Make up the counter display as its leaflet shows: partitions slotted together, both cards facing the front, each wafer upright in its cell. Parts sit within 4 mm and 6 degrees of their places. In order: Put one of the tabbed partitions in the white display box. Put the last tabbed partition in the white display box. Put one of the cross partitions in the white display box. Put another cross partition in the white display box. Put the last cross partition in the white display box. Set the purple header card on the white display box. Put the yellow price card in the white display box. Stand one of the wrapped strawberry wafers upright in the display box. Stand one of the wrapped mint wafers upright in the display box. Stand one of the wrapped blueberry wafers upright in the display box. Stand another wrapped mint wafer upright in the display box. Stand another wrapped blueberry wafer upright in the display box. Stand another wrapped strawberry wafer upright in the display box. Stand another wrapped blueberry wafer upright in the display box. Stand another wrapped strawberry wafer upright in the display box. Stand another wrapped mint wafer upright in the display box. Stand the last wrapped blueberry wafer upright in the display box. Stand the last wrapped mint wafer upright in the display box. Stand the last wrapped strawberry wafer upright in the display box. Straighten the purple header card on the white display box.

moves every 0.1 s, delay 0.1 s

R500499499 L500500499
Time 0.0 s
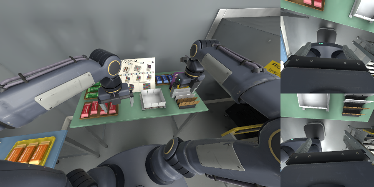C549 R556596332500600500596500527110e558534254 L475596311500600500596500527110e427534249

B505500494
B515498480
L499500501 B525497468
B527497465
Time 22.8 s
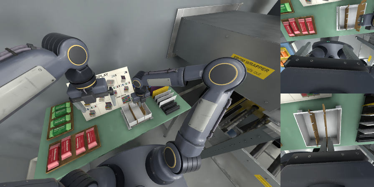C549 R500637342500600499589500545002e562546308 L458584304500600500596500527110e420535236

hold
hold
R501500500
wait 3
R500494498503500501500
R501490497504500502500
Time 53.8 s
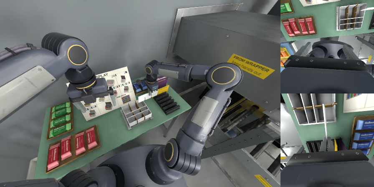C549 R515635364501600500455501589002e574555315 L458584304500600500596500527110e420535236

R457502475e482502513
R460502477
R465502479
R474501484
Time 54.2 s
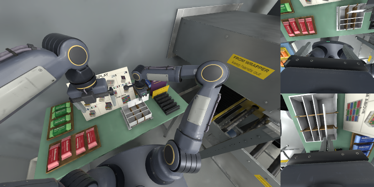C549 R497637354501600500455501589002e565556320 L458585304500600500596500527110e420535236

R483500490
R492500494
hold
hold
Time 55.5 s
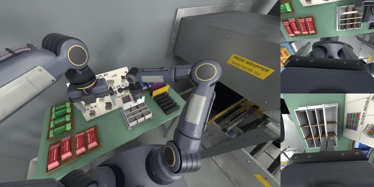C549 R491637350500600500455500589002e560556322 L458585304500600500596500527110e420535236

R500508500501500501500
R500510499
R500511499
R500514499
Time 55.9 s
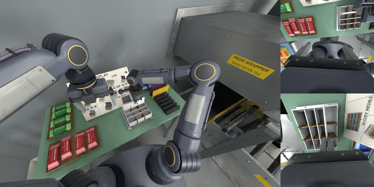C549 R491641350500600500455499589002e560557323 L458585304500600500596500527110e420535236

R501518499
R501519499
R501520499
R500519499
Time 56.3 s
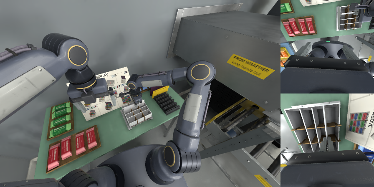C549 R491649350500600500455500589002e559559325 L458585304500600500596500527110e420535236

R501517499e498510509
R500513500
R500509499
R501504499
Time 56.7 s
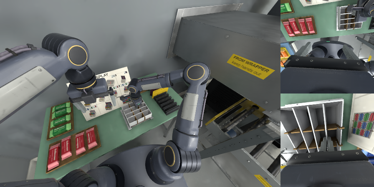C549 R491656350500600500455500589002e559563329 L458585304500600500596500527110e420535236

R501501499
hold
hold
R500500499500500500520
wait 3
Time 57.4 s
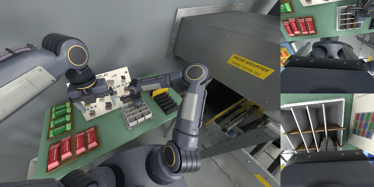C549 R491657350500600501455499589002e558563329 L458585304500600500596500527110e420535236

hold
R500499499
R500494499
R500486499
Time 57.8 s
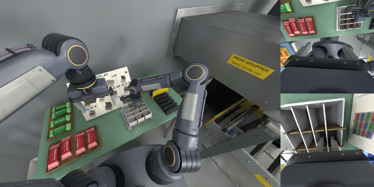C549 R491657350500600500455499589022e558563329 L458585304500600500596500527110e420535236

R500480499
R500479499
R503479502
R510481507
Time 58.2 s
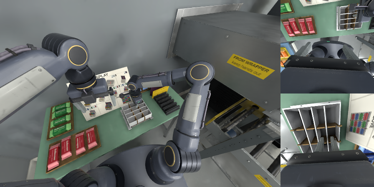C549 R491649350500600501455499589022e559560326 L458585304500600500596500527110e420535236

R518479514
R527472522499500499500
R533467527
R537465530499500499500e517498490
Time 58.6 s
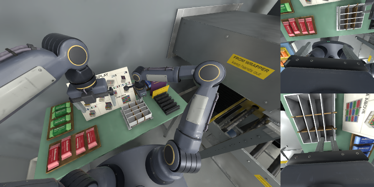C549 R501638358500600500455500589022e565557321 L458585304500600500596500527110e420535236

R538464531
R537463532499500500500
R537464532499500499500
R537468534499500499500
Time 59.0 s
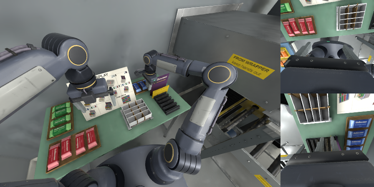C549 R517622372500600498455502589022e571556317 L458585304500600500596500527110e419535236

R538474538
R539484541501500500500
R537493540502500500500
R533498536502500500500
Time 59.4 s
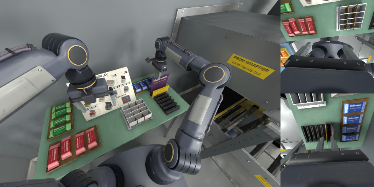C549 R534612389500600498455502589022e571559321 L458585304500600500596500527110e420535236

R524501527502500500500
R515501517
R508500508
R502500502
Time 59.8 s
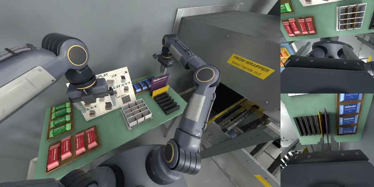C549 R543612400499600500455500589022e569565327 L458585304500600500596500527110e419535236

hold
hold
hold
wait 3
R499498499
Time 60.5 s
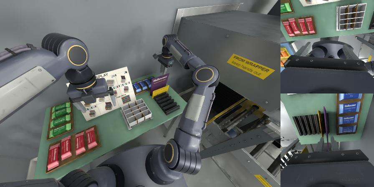C549 R544612401500600500455500589022e569566327 L458585304500600500596500527110e419535236

hold
hold
hold
R499507498e505504501
R499515498
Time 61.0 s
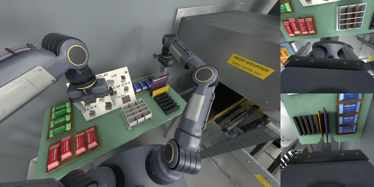C549 R544612401500600500455500589022e569566327 L458585304500600500596500527110e419535236

R500519499
R500520499
R500521498
R500520498
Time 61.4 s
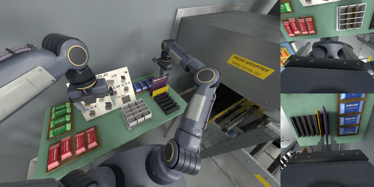C549 R543620401500600500455500589022e572568328 L458585304500600500596500527110e419535236

R499516498
R500512498
R500506499
hold
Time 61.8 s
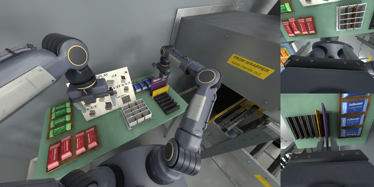C549 R544628400500600500455500589022e574569328 L458585304500600500596500527110e419535236

hold
R499499498500500500478
hold
hold
